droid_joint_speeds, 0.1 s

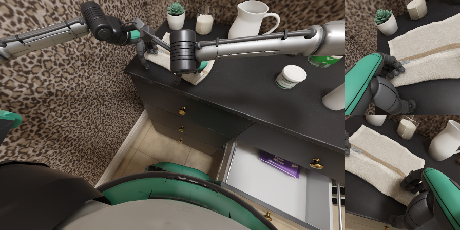R joints 101 15 -102 109 49 -87 123, 468 73 891, 9 19 -98, 94 -33 2, 62, tips 15 8 124, 21 85 125, 4 85 125, -13 85 122, -27 88 109. L joints 73 71 -72 117 59 -51 51, 528 218 888, 3 -21 -98, -100 8 -4, 62, tips 15 -8 125, 21 -86 126, 4 -86 125, -12 -85 122, -28 -88 110. Torso joints 220. Base. Head 14 55. Camera 132 18 1249, 42 14 -90, 24 -97 -4

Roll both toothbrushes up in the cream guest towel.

[-0.02, 0.03, -0.02, 0.04, -0.03, 0.01, 0.02, 0.35, 0.000, 0.000, 0.000, 0.000, 0.000, 0.000, 0.000, 0.000, 0.000, 0.000, 0.000, 0.000, 0.000, 0.000, 0.000, -0.02, 0.00, -0.01, -0.05, 0.07, 0.07, -0.14, 0.35, 0.000, 0.000, 0.000, 0.000, 0.000, 0.000, 0.000, 0.000, 0.000, 0.000, 0.000, 0.000, 0.000, 0.000, 0.000, 0.000, 0.000, 0.000, 0.00, 0.00, 0.00]
